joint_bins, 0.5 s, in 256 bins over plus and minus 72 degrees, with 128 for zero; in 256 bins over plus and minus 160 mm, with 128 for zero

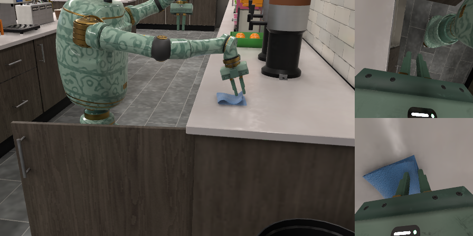R joints 92 13 -81 52 94 -91 -23, 702 -128 903, 31 0 -95, 95 -1 31, 22. L joints 122 69 -82 121 160 -116 7, 387 256 1106, 1 -29 -96, -100 0 -1, 14. Torso joints 269. Camera 659 -1584 1366, -14 91 -38, 99 16 1

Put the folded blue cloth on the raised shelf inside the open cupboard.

134 130 130 133 135 118 133 72 128 128 128 128 128 128 128 33 128
